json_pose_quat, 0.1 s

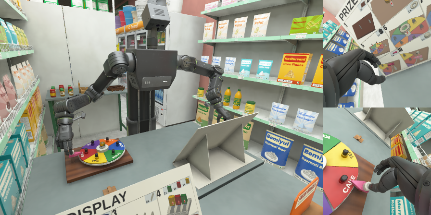R 201 -492 98, 0 0 -100, 98 -17 0, 34, tips 12 16 105, 20 62 105, 6 63 106, -8 33 52, -18 33 47. L 378 320 122, 0 0 -100, -97 -26 0, 31, tips 13 -17 105, 20 -61 106, 6 -61 106, -9 -34 56, -18 -33 50. Base. Camera 970 -470 540, -81 49 -32, 50 86 3
{"right": {"position": [0.201, -0.492, 0.098], "rotation": [0.002, 0.766, 0.643, 0.001], "gripper": 0.034, "thumb": [0.012, 0.016, 0.105], "index": [0.020, 0.062, 0.105], "middle": [0.006, 0.063, 0.106], "ring": [-0.008, 0.033, 0.052], "little": [-0.018, 0.033, 0.047]}, "left": {"position": [0.378, 0.320, 0.122], "rotation": [0.000, -0.793, 0.609, -0.002], "gripper": 0.031, "thumb": [0.013, -0.017, 0.105], "index": [0.020, -0.061, 0.106], "middle": [0.006, -0.061, 0.106], "ring": [-0.009, -0.034, 0.056], "little": [-0.018, -0.033, 0.050]}, "base": [0.000, 0.000, 0.000]}

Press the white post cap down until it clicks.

{"right": {"position": [0.204, -0.492, 0.092], "rotation": [0.002, 0.766, 0.643, 0.000], "gripper": 0.035, "thumb": [0.012, 0.015, 0.104], "ring": [-0.008, 0.033, 0.054], "little": [-0.017, 0.032, 0.048]}, "left": {"thumb": [0.013, -0.017, 0.104], "little": [-0.017, -0.033, 0.050]}}
